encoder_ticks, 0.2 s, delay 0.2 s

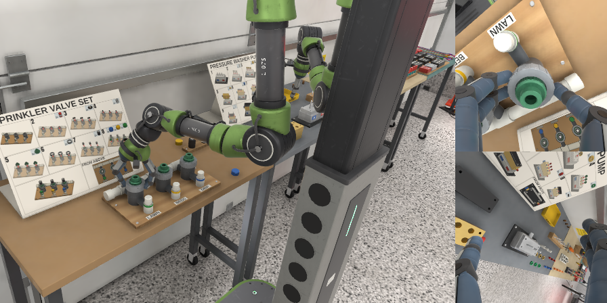R joints 41 -10 125 0 -110 0, 388 -485 261, 53 -46 -71, 53 -47 71, 126, tips 0 -75 146, 12 74 147, -12 74 147. L joints 10 -18 104 -30 -59 -128, 380 322 84, 0 0 -100, 61 79 0, 50, tips 0 35 145, 12 -32 146, -12 -32 147. Torso joints 843. Camera -433 893 792, 55 -67 -50, -73 -67 11
2512,1934,3471,2050,795,2051,126,0,-75,146,12,74,147,-12,74,147,2163,1845,3235,1703,1381,588,50,0,35,145,12,-32,146,-12,-32,147,843

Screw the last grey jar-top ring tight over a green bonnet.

2512,1934,3471,2050,795,2051,126,0,-75,146,12,74,147,-12,74,147,2219,1821,3250,1880,1505,270,35,0,21,142,12,-21,145,-12,-23,144,843
